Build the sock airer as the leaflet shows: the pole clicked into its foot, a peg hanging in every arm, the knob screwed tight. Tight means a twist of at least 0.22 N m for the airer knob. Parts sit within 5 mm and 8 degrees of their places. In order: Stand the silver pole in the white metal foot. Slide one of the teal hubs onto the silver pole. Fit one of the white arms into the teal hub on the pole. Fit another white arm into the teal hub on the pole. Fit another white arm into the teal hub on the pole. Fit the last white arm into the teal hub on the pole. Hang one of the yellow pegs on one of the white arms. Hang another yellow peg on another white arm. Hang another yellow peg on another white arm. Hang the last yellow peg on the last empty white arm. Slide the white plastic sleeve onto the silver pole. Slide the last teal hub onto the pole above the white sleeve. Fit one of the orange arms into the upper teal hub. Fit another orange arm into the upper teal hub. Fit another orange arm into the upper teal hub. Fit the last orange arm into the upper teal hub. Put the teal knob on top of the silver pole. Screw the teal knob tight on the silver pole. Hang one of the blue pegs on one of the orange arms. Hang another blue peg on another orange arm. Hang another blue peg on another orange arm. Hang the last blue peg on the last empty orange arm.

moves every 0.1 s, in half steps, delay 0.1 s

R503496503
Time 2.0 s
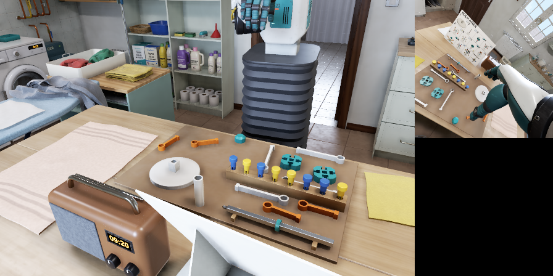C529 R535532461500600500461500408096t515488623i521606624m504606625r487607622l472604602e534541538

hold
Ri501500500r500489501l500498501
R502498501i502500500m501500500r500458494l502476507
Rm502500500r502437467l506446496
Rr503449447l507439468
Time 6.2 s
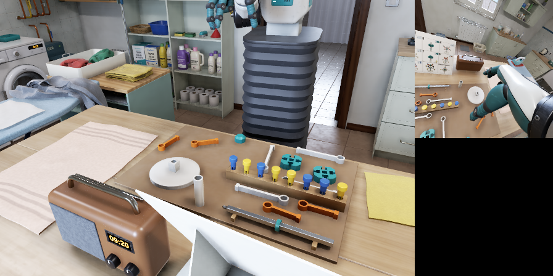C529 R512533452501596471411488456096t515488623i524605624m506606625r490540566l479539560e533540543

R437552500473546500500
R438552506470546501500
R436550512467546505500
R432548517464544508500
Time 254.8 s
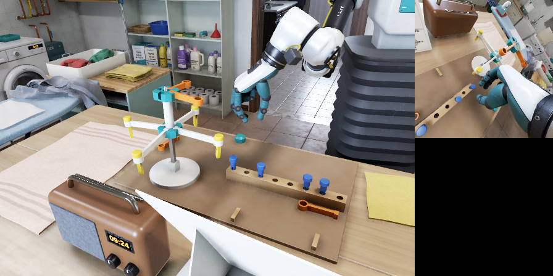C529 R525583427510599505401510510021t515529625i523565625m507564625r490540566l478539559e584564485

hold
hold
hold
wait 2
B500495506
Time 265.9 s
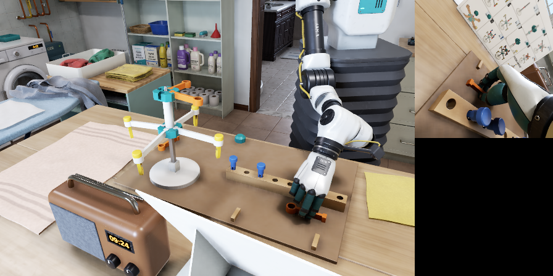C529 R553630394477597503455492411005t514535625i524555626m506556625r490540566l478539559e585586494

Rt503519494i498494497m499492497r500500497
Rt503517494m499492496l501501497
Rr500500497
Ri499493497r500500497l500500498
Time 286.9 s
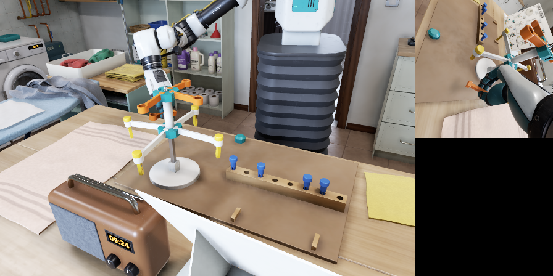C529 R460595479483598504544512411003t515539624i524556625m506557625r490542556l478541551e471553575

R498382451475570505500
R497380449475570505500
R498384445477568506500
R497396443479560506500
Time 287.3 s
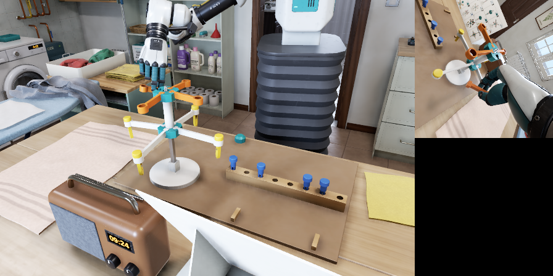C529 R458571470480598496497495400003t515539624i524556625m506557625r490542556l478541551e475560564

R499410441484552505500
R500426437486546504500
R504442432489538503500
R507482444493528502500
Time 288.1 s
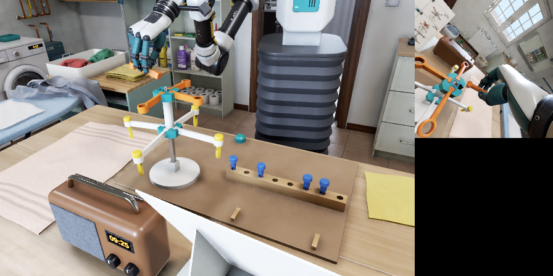C529 R457557450473596493452480415003t515539624i524556625m506557625r490542556l478541551e502573527

hold
hold
hold
hold
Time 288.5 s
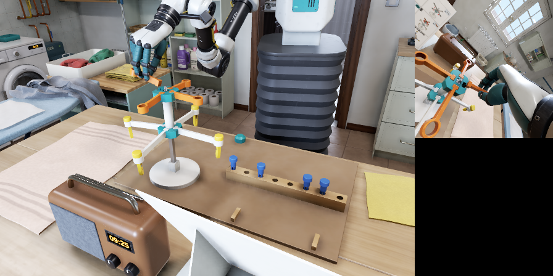C529 R457560450473596492452480415003t514539624i523556626m506557625r490543556l478541551e503573527

hold
hold
R503496505
hold
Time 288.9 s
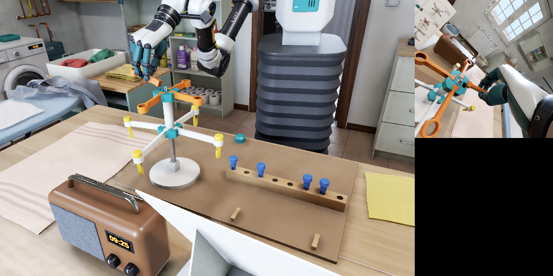C529 R457560450473596493452480415003t514539624i523556626m506557625r490543556l478541551e503573527

hold
hold
R507500498493500502500
R508504494489498503500
R507506498
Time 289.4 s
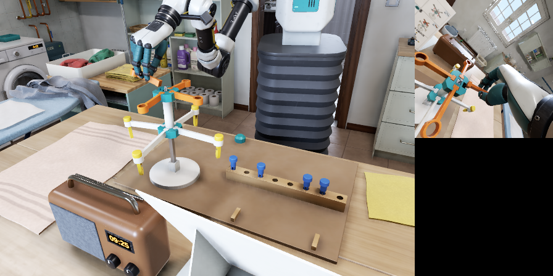C529 R458561450472595489452476416003t514539624i523556626m506557625r490543556l478541551e503575529

R506504502496500501500
R506504500
R507502496
hold
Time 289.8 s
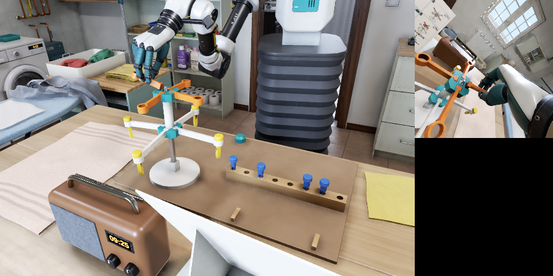C529 R458562449472595487452474416003t514539624i523556626m506557625r490543556l478541551e504576530

R504498499497500495500
R501500504493500488500
R498502506489500480500
R498504506488500478500
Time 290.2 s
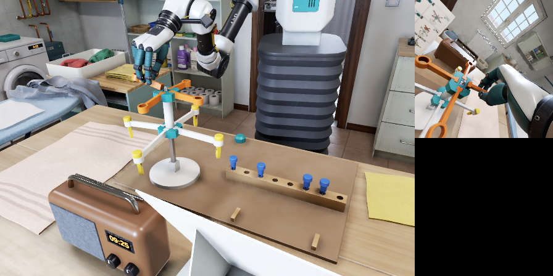C529 R458563449479596483450475417003t514539624i523556626m506557625r490543556l478541551e500575533

R498506506487500479500
R502504507492500485500
R505500506500500492500
R502496499513500491500
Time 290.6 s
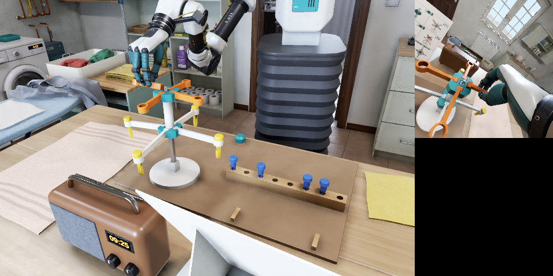C529 R458564450490597478447476418003t514539624i523556626m506557625r490543556l478541551e495574539

R500496494524500489500
R499498491530500484500
R499500491530500484500
R500500494520500489500
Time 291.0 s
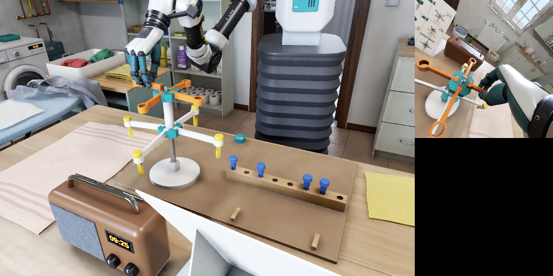C529 R458565449500600497446497416003t514539624i523556626m506557625r490543556l478541551e496568527

R502500499
hold
hold
R504496501
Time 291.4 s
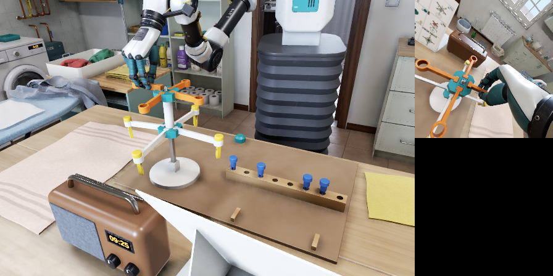C529 R458565449502600500446501416003t514539624i523556626m506558625r490543556l478541551e496567525

hold
hold
hold
R504498501
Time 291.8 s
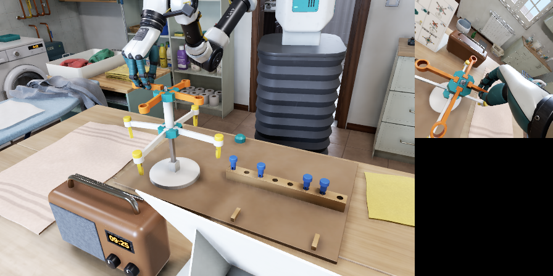C529 R457565449502600500446501416003t514539624i523556626m506558625r490543556l478541551e496567525

R504502501
R504506501t503513496i499491496
R504508501
R504508499
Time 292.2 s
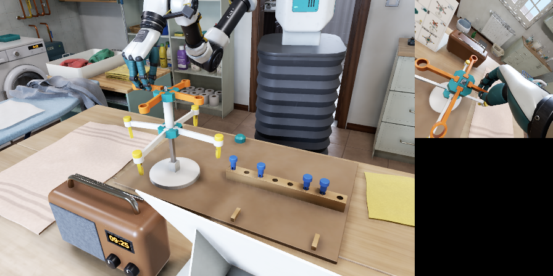C529 R457567449502600500446501416003t514538624i524555625m506558625r490543556l478541551e496568526

R504506501
R506502502
hold
hold
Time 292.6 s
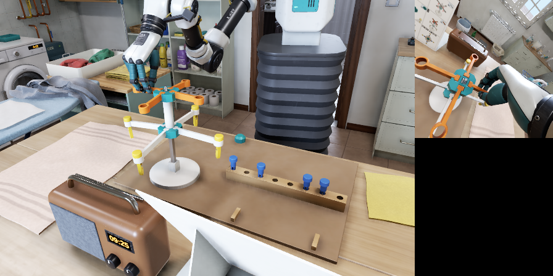C529 R457568449502600500446501416003t514539624i524555625m506558625r490543556l478541551e497568526

Rt502508497i499495498m500496498
Rt500501500i500499500m500499500
Rt500498500i500502500m500502500
Rt500496500i500504500m500504500
Rt501491500i500508500m500508500r500499502l500500502
Rr500498504
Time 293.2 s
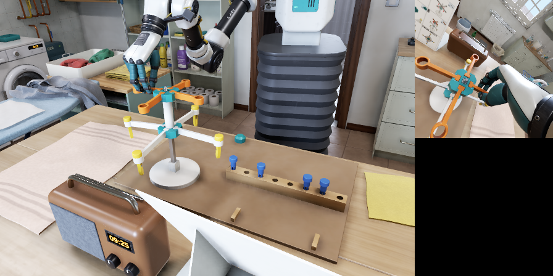C529 R458568449502600500446501416009t514535624i524559625m506561625r490543556l478541551e497568526

Rt501495500m500503500r500499503l501498505
Rr500499506l500499503
R502496501l501497504
Rr500500504l501499503
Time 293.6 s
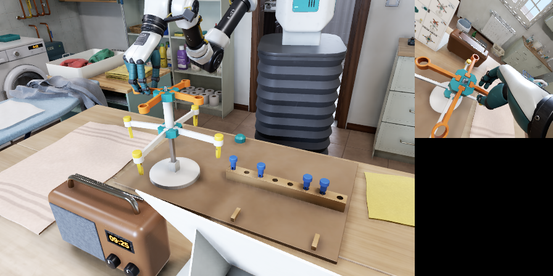C529 R458568449502600500446501416021t515529624i524565625m506565625r490541561l478540556e497568526

Rr500500502
Rr500500502l500500502
hold
R503494503t500495500i500505500m501505500l500500501
R503476503t500484500i500516500m501515500
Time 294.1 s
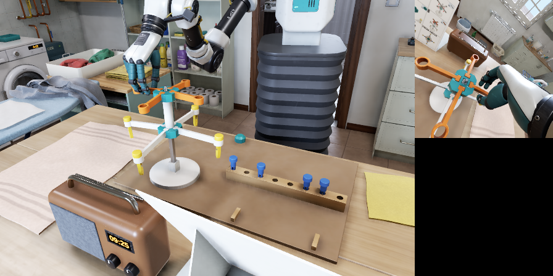C529 R458568449502600500446501416023t515528624i524565625m506566625r490541565l478538559e497568526

R503456505
R510438507499494502500r500499501
R523438515500484500500
R553448531500464500500
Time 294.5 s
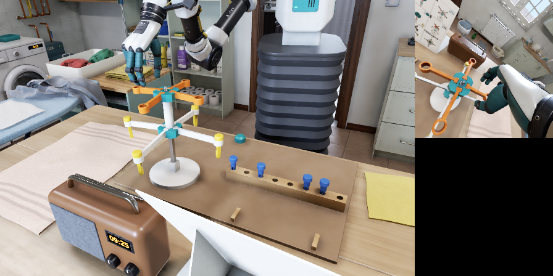C529 R460558450502600500450501413052t514514624i524580626m507580625r490540566l478539559e495564523

R583464550499448502500
R599488559499436502500
R602506563500428500500
R599528559501426498500
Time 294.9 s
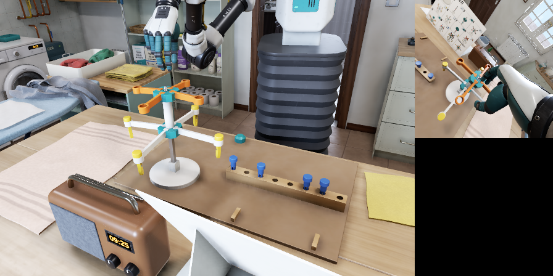C529 R477555460499600500490500401052t515513624i524581625m507580625r490540566l478539559e487566536

R596542556501426498500
R595560558501428498500
R596570561501432498500
R596584561501448498500
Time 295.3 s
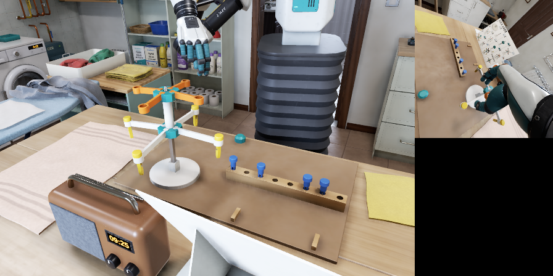C529 R496567473499600500539500408052t515513624i524581625m507580625r490540566l478539559e480565557

R592594555501468498500
R582604546501486498500
R575610542
R566616537
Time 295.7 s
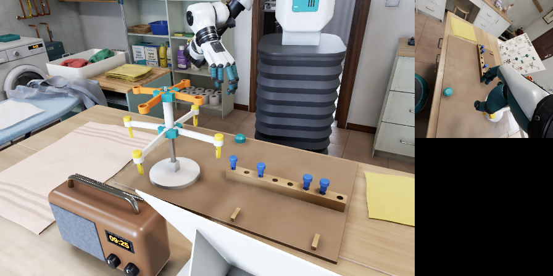C529 R512587483500600500552500414052t515513624i524581625m507580625r490540566l478539559e495581569

R556618536
R542614527
R528602517
R517582507
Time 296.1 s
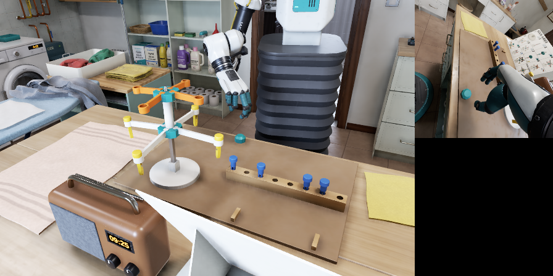C529 R521611489500600500552500414052t515513624i524581625m507580625r490540566l478539559e523593579

R508556500
R503528497
hold
hold
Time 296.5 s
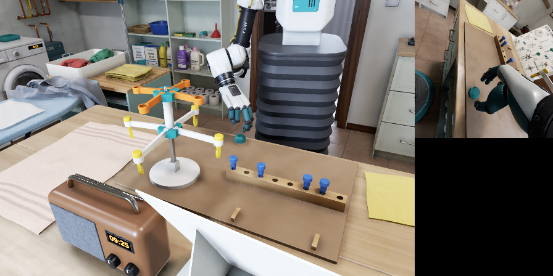C529 R522619489500600500552500414052t515513624i524581625m507580625r490540566l478539559e528594580

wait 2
R502498499
R504498495
hold
R501498496
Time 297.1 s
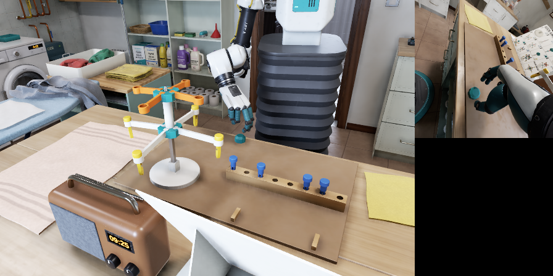C529 R522619488500600500552500414052t515513624i524581625m507580625r490540566l478539559e529594579

hold
hold
R502498499
R502502499
R505516497500498500500
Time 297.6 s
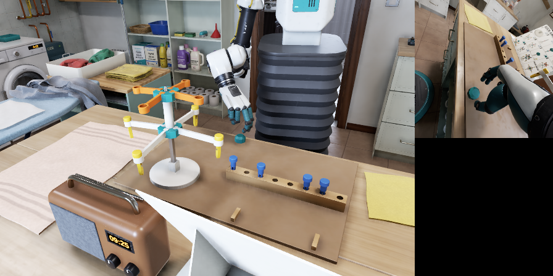C529 R522619488500600500552500414052t515513624i524581625m507580625r490540566l478539559e529594580

R506532495
R506540495
R503538497
R502532499
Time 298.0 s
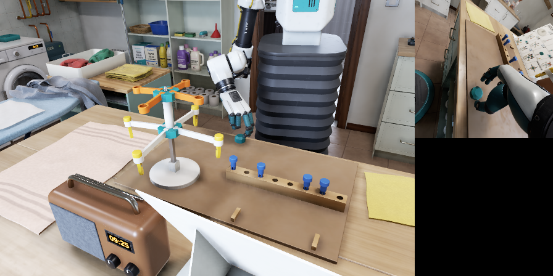C529 R523626488500600500552500415052t515513624i524581625m507580625r490540566l478539559e532595580

R502524499
hold
hold
hold
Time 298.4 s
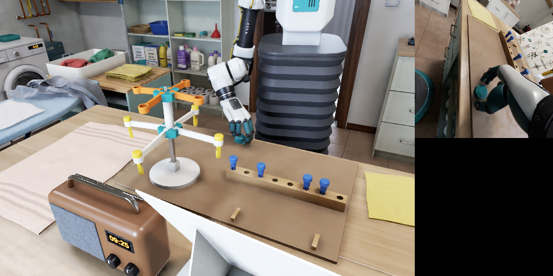C529 R523630488500600500552500415052t515513624i524581625m507580625r490540566l478539559e533595580

Rt500506500i500495500m500495500
hold
Rt500506500i500495500
Rt500504500i499495500m500496500
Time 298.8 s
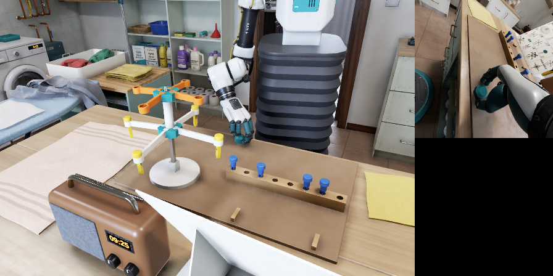C529 R523630488500600500552500415042t515518624i524576626m507576625r490540566l478539559e533595580

Rt500504500i500494500m500496500
Rt500504500i500494500m500496500
Rt500504500i500494500m500496500
Rt500504500i500494500m500496500
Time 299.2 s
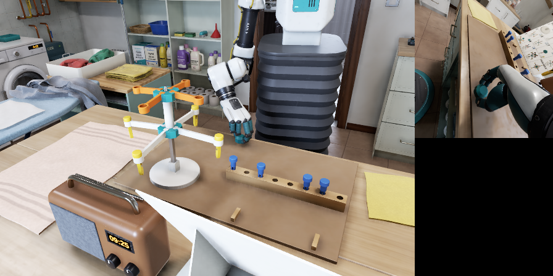C529 R523630488500600500552500415033t515522624i524569626m507571625r490540566l478539559e533595580

Rt500499500i500499500m500496500
Rt501505499i499497499m499499500r500500499
Rt501513497i499495498m499497498r500500497l501501498
Rt502520496i499492498m499494498
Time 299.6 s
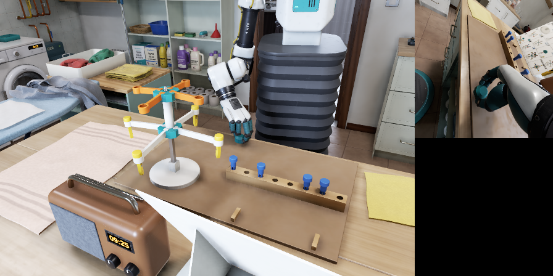C529 R523630488500600500552500415031t515522624i524568625m506570625r490540565l479539559e533595580

Ri499491498r500500497l501501497
Ri499490498m500492498r500500497
R502484501t501516496r500500497l500500498
R500462500r500500497l500500498
R500442500r500500497l500500498
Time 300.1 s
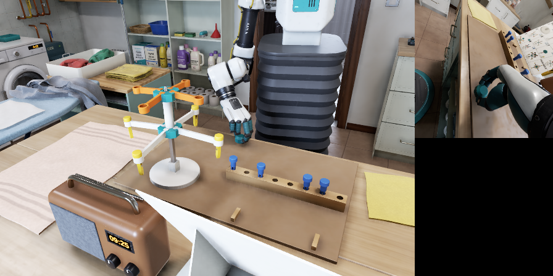C529 R523628488500600500552500415030t515524624i524568626m506570625r490540561l479540555e532594580

R500432500
R502434501r500501497l500501498
R502442499
R502464499
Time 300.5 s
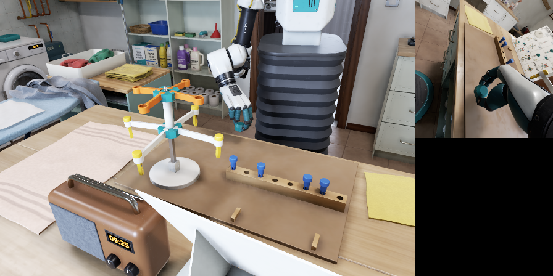C529 R523615488500600500552500415030t515524624i524568626m506570625r490540558l478540553e528594578

R502482499r500501499l500501498
hold
hold
Rr499501499
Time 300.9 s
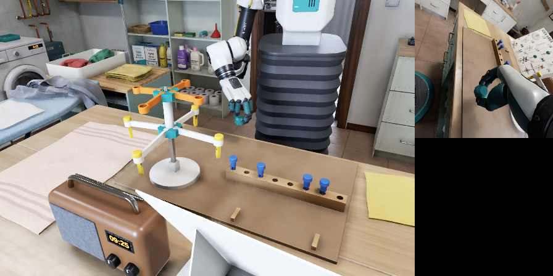C529 R523612488500600500552500415030t515524624i524568626m506570625r490541557l478542551e527594577

B501505500
B504516499
B507530499
B510544499
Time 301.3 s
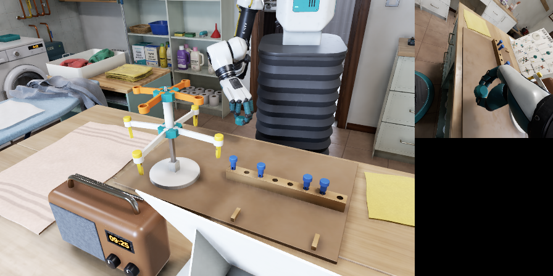C529 R525612487500600500552500415030t515524624i524568626m506569625r490542556l478542551e534594574

B513553499
B515560498
B515561498
B513557498
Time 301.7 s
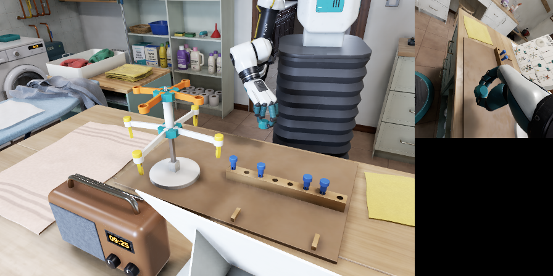C529 R547612476500600500552500414030t515524624i524568626m506569625r490542556l478542551e556594563

B512549499
B509538499
B506523499
B502509500
